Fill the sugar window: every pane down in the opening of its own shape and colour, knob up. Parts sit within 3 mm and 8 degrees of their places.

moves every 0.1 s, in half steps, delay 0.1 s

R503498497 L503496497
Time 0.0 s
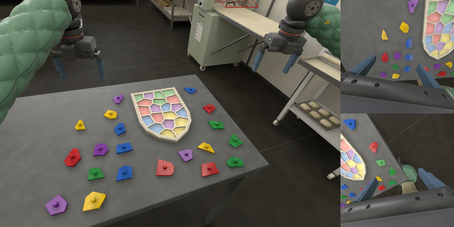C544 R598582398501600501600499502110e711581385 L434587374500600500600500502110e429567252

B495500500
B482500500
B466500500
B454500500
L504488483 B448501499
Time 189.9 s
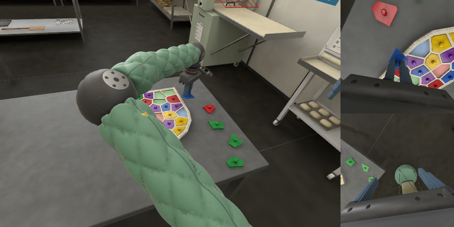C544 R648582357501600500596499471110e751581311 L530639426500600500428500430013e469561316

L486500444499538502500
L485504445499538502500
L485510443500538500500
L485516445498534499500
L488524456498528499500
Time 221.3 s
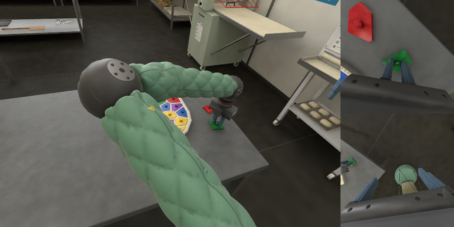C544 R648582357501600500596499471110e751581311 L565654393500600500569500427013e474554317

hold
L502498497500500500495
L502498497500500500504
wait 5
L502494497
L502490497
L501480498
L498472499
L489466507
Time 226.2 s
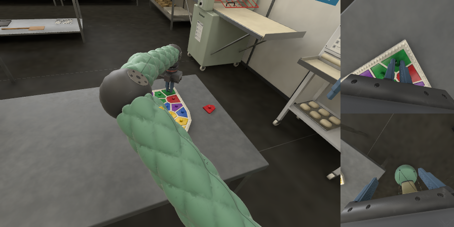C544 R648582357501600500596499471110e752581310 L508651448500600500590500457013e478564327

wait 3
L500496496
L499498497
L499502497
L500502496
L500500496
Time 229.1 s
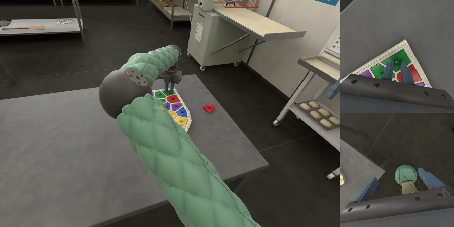C544 R648582358501600500596499471110e751581310 L508649448500600500590500457020e478564327

L532450481502482501500
L546458476500474500500
L557472473500468500500
L562482469500464500500
L563484467500464500500
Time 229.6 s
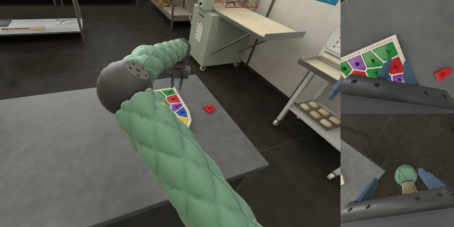C544 R648582357501600500596499471110e752581310 L520641443500600501598500479032e479557324

L562486464498464499500
L562490464498464499500
L562494464500464500500
L563496467500466500500
L561498466501466498500
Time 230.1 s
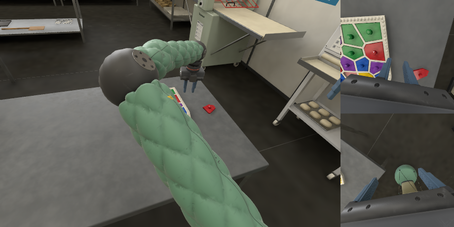C544 R648582357501600500596499471110e751581310 L536640434500600500599500512032e483550323

L561500466501464498500
L560502468500464500500
L560506468500466500500
L562510469500466500500
L561512471500466500500
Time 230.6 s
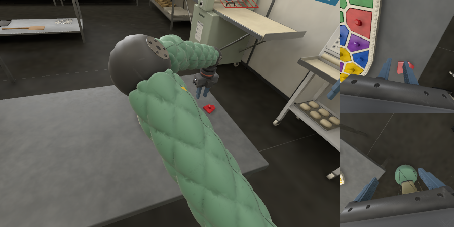C544 R648582357501600500596499471110e751581311 L552642426500600501590500543032e489543324

L557518473500468500500
L547528474500472500500
L530534480499482497500
L516536488499490497500
L505530496500496500500e522514526
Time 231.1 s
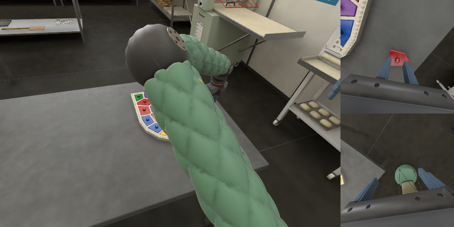C544 R648582357501600500596499471110e751581311 L562650422500600500580500561032e495541327

L504520498
L502508497
hold
hold
hold
L501498498500500500477
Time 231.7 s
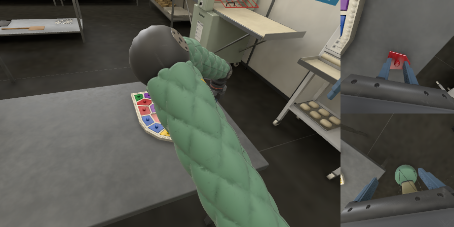C544 R648582357501600500596499471110e751581311 L562654422500600500579500561032e496541328

hold
L502496497
hold
hold
L501496498500500500495
L501496498500500500504
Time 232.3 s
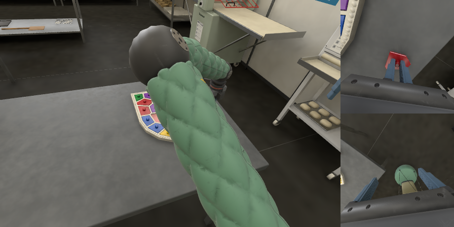C544 R648582357501600500596499471110e751581311 L562654422500600500579500561013e496542328

hold
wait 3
L502492497
L502486497
L502478497
L499472497500502500500
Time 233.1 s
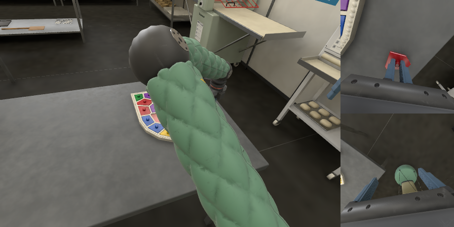C544 R648582357501600500596499471110e751581311 L562653422500600500579500561013e496541328

L490468494500514500500
L480466491500524500500
L473470487500532500500
L470476485500536500500
L470482485502540501500
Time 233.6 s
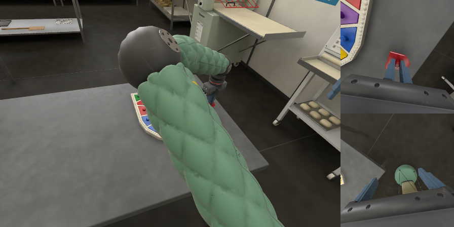C544 R648582357501600500596499471110e751581311 L558646420500600500589500545013e488542323

L470484485500538500500
L469486486500538500500
L466486487500538500500
L466486487500538500500
L464486486499538502500
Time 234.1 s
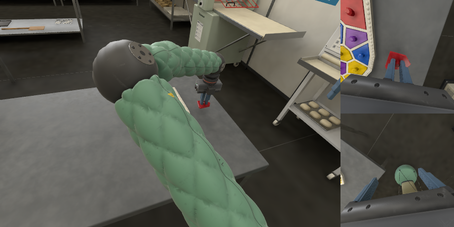C544 R648582357501600500596499471110e751581311 L549643417501600500599499511013e478547317

L465488484499538502500
L466490483502538501500
L466490483502538501500
L463490483500538500500
L461492484500538500500
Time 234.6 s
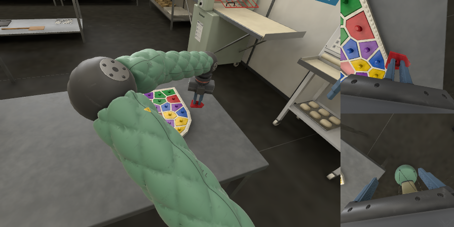C544 R648582357501600500596499471110e751581311 L540641414500600501597500477013e469553311

L461492484500538500500
L459490483499538502500
L459490483499538502500
L459490483500538500500
L455492481500540500500
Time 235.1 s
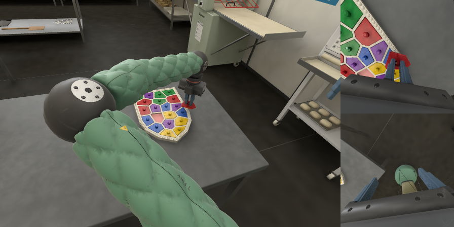C544 R648582357501600500596499471110e751581311 L529640410500600500583500445013e460561304

L454492480500538500500
L449494480500538500500
L448496479499538502500
L446498478501538503500
L440500477502538501500
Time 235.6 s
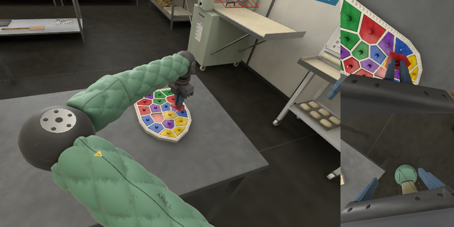C544 R648582357501600500596499471110e751581310 L516639406500600500559500419013e451572296

L433504473500536500500
L427508471500532500500
L431514472499526502500
L446522478499516502500
L468526484499506502500
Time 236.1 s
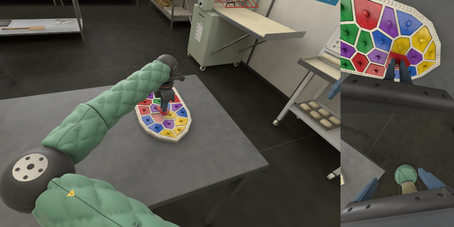C544 R648582357501600500596499471110e752581310 L498642400501600500534500406013e441592285

L487526490
L497520494
L500510496
L500502496
hold
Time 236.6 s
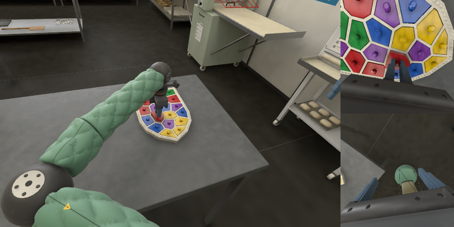C544 R648582357501600500596499471110e752581310 L495648399500600500533500405013e440597284

hold
L500496496
L500498496
L500502496500502500500
L502502497
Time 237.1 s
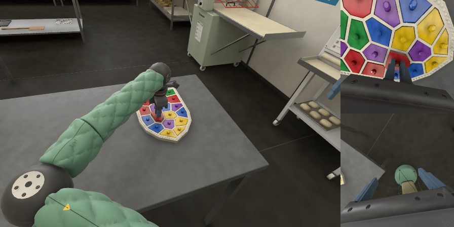C544 R648582357501600500596499471110e752581310 L495649399500600500532500405013e440597284

L502502497
L500502496
L500502496
L500502496
L500502496
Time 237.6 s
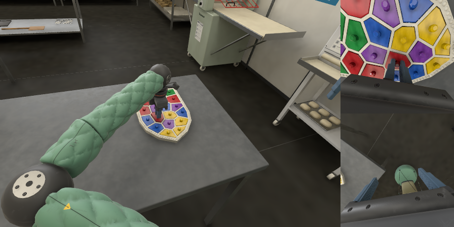C544 R648582357501600500596499471110e752581310 L495650399500600500532500405013e440597285

L500504496
L500504496
hold
L500500496
L500496496
hold
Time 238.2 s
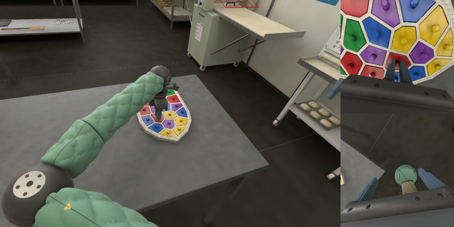C544 R648582357501600500596499471110e752581310 L495652399500600500532500405013e440597284

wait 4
L500496496500500500514
L500496496500500500507
hold
hold
hold
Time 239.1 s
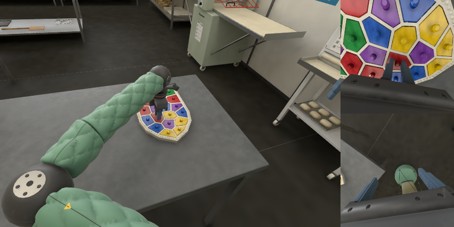C544 R648582357501600500596499471110e752581310 L495652399500600500532500405020e440597285

hold
L500482496
L500464496500500500540
L500440496500500500540
L503422495500500500540
L506402497502500501540
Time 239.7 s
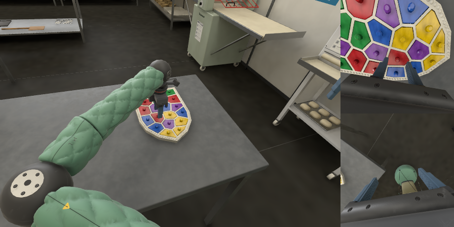C544 R648582357501600500596499471110e752581310 L495642399500600500532499405066e440594285

L511392497502500501540
L515388495500500500523
L516392493
L513400494
L509414496e521446512
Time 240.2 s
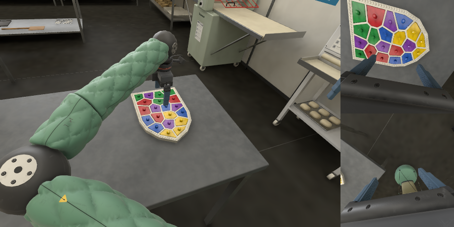C544 R648582357501600500596499471110e752581310 L498615399500600500532500405110e444578285

L509432496
L511448497
L506470497
hold
hold
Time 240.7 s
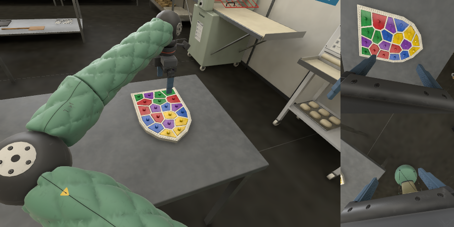C544 R648582357501600500596499471110e751581310 L500604399500600500532500405110e446572286

hold
L502496497
hold
hold
hold
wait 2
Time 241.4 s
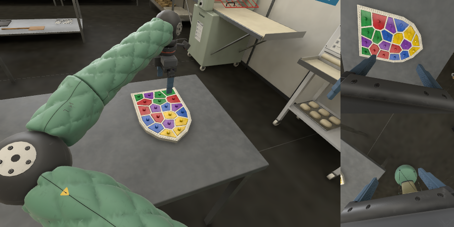C544 R648582357501600500596499471110e751581310 L500604399500600500532500405110e446572286

hold
hold
hold
hold
hold
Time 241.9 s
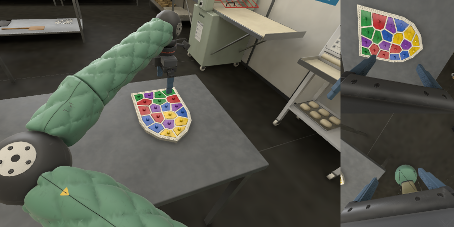C544 R648582357501600500596499471110e751581310 L500604399500600500532500405110e446572286

done
